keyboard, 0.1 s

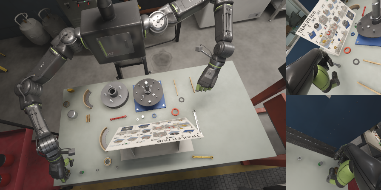R -467 807 -52, 3 100 -1, -11 0 -99, 14, tips 17 27 106, 17 68 108, 6 44 74, -10 40 66, -21 39 60. L 230 746 361, 1 100 0, 54 0 84, 8, tips 18 -30 106, 18 -63 108, 7 -43 74, -10 -40 66, -22 -39 60. Base. Camera 1761, -10 91 40, 99 11 0

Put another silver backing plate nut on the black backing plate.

R> d11 f1 s1 q1 L> x1
